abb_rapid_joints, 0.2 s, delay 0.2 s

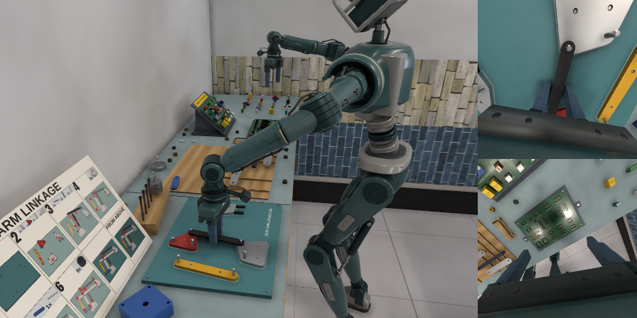R joints 88 43 -75 80 -94 103 -143, 537 -265 240, 0 0 -100, 0 -100 0, 110. L joints 64 94 -97 70 -76 60 -19, 272 682 31, 0 0 -100, -16 99 0, 28. Torso joints 429. Base. Camera -199 1373 652, 45 -79 -42, -87 -49 -1
T_ROB_R: MoveAbsJ [87.8,42.6,-74.6,80.1,-94.1,103.4,-143.2], vmax, fine, tool0;
T_ROB_R: g_MoveTo 110.0;
T_ROB_L: MoveAbsJ [64.3,93.9,-96.7,69.7,-76.0,60.3,-18.7], vmax, fine, tool0;
T_ROB_L: g_MoveTo 28.3;
Set_torso [429.0];
Set_base [0.0,0.0,0.0];

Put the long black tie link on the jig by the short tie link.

T_ROB_L: MoveAbsJ [65.5,96.5,-93.6,74.5,-79.2,63.6,-16.6], vmax, fine, tool0;
